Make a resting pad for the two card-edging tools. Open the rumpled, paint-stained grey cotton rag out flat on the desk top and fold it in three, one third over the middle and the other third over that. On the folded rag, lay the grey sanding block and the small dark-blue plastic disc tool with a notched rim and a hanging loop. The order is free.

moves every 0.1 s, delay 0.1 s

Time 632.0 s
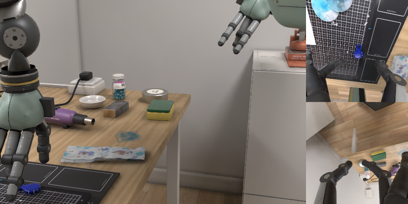C518 R560543514468593519451501413023t500479645i523602629m500519647r477603629e640454541 L446579397500600500516500599069t500550645i523398629m500464637r477398629e469474336

L501502500500499500500t500491492m500504495
L501503500500499501500t500491489m500503499
L501503501500498501500t500491488m500502500
L501502501t500490491
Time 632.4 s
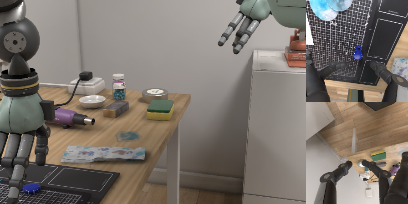C518 R560543513468593519451501413023t500479645i523602629m500519647r477603629e640454541 L445580398499600500514500599049t500537635i523398629m500471631r477398629e468474337

L501501500500499500500t500496500i500501501m500504499r500501500
L501501500t500498504i500504503m500511496r500504504
L501501500500499500500t500504501i500499500m500499500r500499500
Lt500499497m500497501
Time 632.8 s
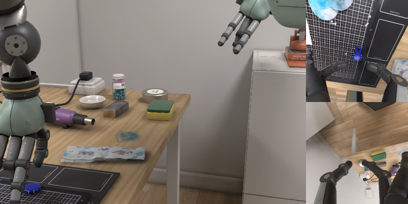C518 R560543514468593519451501413023t500479645i523602629m500519647r477603629e640454541 L445581398500600500512500599038t500531631i523399630m500476629r477399630e468474337

L501500500t500498497
Lm500498501
L501499500t500497499m500501500
Lt500498500m500499500
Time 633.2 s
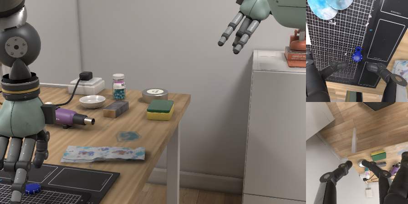C518 R560543514468593519451501413023t500479645i523602629m500519647r477603629e640454541 L445582398500600500512500599039t500530629i523397629m500474630r477398629e467474338

Lt500499500
L501499500500498500500
L501499499500497500500
L502500499500496500500
L502500499500496500500
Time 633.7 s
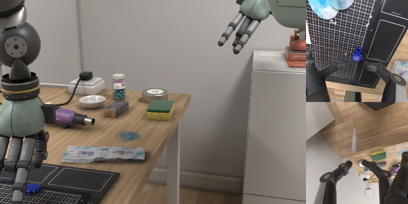C518 R560543514468593519451501413023t500479645i523602629m500519647r477603629e640454541 L445582398500600500509500600039t500529629i523397629m500472630r477398629e467474338

L502501499500496500500
L501502499501495500500
L501502499501494500500
L501503499500495500500
